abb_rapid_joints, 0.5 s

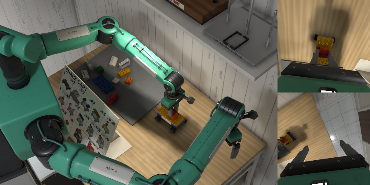R joints 96 55 -93 83 -87 93 -152, 655 -413 321, 0 0 -100, 0 -100 0, 110. L joints 83 4 -107 68 90 -70 -6, 636 -53 98, 0 -1 -100, -95 -32 1, 31. Torso joints 727. Base. Camera 116 -1002 1580, 22 59 -78, 90 -42 -6
T_ROB_R: MoveAbsJ [96.5,55.1,-92.9,83.1,-86.8,92.7,-152.0], vmax, fine, tool0;
T_ROB_R: g_MoveTo 110.0;
T_ROB_L: MoveAbsJ [82.9,4.0,-107.4,68.0,90.2,-70.3,-6.1], vmax, fine, tool0;
T_ROB_L: g_MoveTo 30.9;
Set_torso [726.9];
Set_base [0.0,0.0,0.0];

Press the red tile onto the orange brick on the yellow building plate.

T_ROB_L: MoveAbsJ [82.1,3.5,-107.5,66.7,89.9,-70.0,-6.8], vmax, fine, tool0;
T_ROB_L: g_MoveTo 0.0;
Set_base [-0.1,0.0,0.0];
